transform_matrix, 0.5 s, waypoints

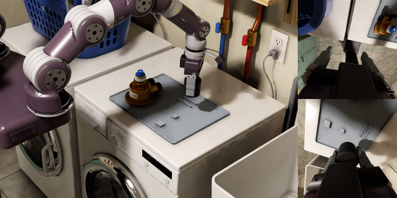R 563 -260 132, 0 0 -100, 83 56 0, 58. L 409 183 292, 0 0 -100, 0 -100 0, 94. Base. Camera -493 -1236 1031, 55 62 -55, 76 -65 2
right matrix: -0.564 0.826 -0.003 0.563 0.826 0.564 0.005 -0.260 0.005 0.000 -1.000 0.132; gripper: 0.058
left matrix: 1.000 0.000 -0.001 0.409 0.000 -1.000 0.000 0.183 -0.001 0.000 -1.000 0.292; gripper: 0.094
base: 0.000 0.000 0.000

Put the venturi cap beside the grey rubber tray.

right matrix: -0.073 0.997 0.001 0.568 0.997 0.073 -0.004 -0.276 -0.004 0.000 -1.000 0.041; gripper: 0.048
